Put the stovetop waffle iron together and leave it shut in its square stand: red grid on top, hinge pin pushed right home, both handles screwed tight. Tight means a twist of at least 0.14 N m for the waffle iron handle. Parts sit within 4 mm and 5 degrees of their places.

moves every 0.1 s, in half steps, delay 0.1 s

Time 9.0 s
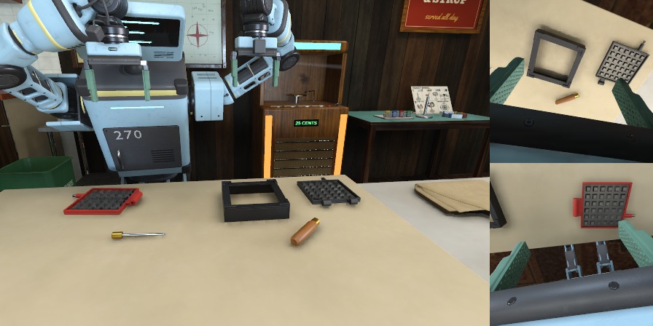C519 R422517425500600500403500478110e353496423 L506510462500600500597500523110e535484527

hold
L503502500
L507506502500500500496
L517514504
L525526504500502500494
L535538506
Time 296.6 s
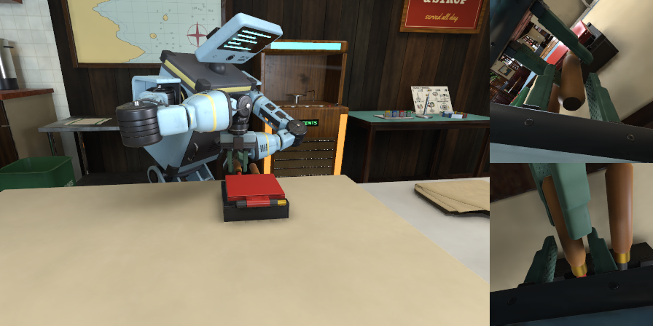C519 R493579468499600500600501510038e434530418 L493577472510500401445583494038e556568560

L500500500489500582500
L500500500491500580500
L500500500492502579500
L500500503491502577500
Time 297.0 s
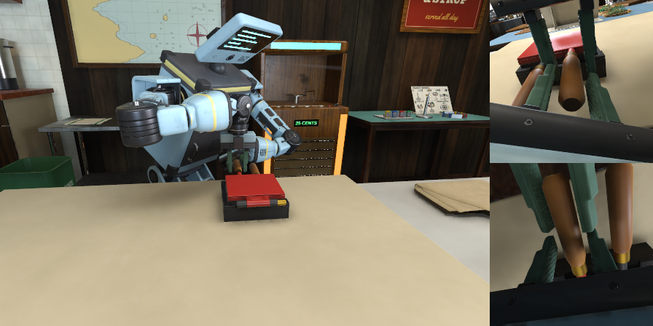C519 R493579468499600500600501510038e434530418 L493577472511499401407534490038e551581569

L500500503491500577500
L500500500493500576500
L499500499493500576500
L500500500493500576500
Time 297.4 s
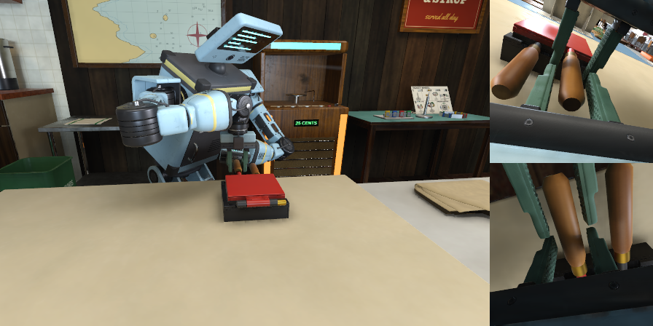C519 R493579468499600500600501510038e434530418 L493577473510499401404475490038e544591577

L500500500493500576500
L500500500491500575500
L499500501490500576500
L499500501491500577500
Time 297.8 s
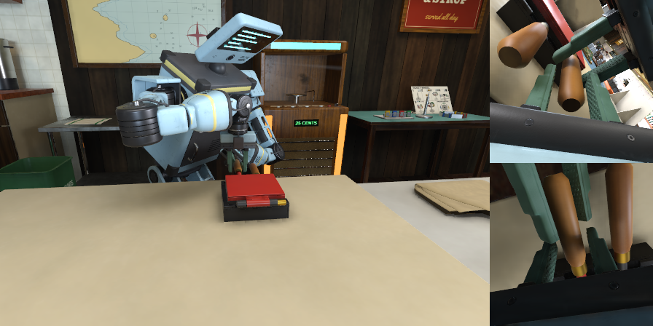C519 R493579468499600500600501510038e434530418 L493577472510499401434425494038e534600584

L500500500493500576500
L500500500495500552500
L500502500497500521500
hold
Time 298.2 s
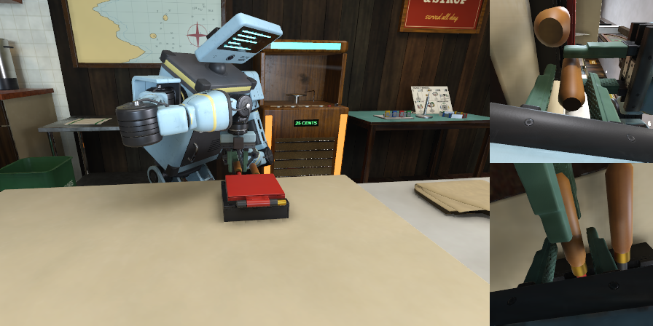C519 R493579468499600500600501510038e434530418 L493577473511499401478402498038e522605590

L500500500
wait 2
L500500500500500500497
hold
L500500500500500500497
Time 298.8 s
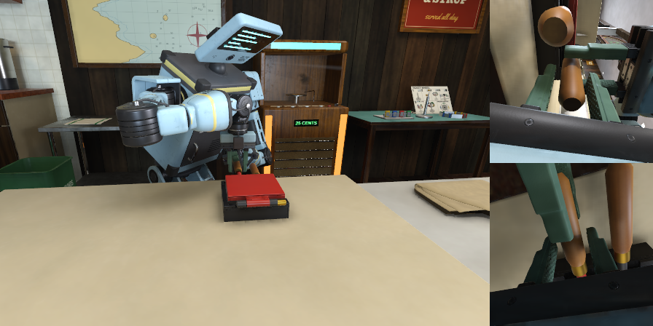C519 R493579468499600500600501510038e434530418 L493577473511499401482402499038e521606590

L500500500501500499497
hold
L500500500500500500497
hold
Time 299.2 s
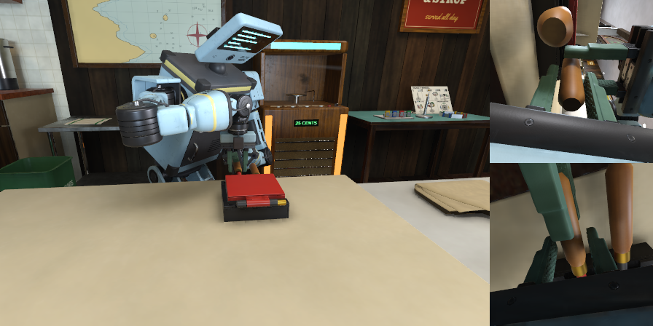C519 R493579468499600500600501510038e434530418 L493577472511499401482402499032e522605590

L500500500500500500497
hold
L500500500500500500497
hold
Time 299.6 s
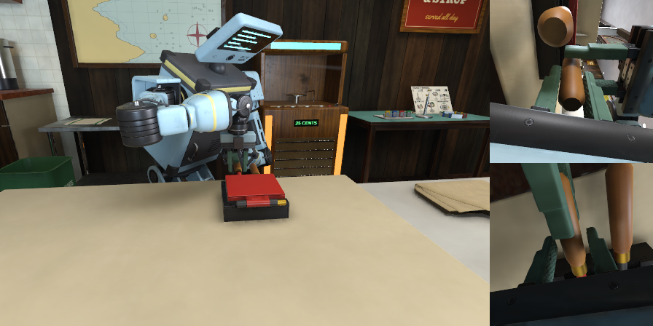C519 R493579468499600500600501510038e435530418 L493577473511499401482402499026e522605590

L500500500500500500497
hold
hold
L500500500500500500497
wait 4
L500500500499500490500
L500500500502500460500
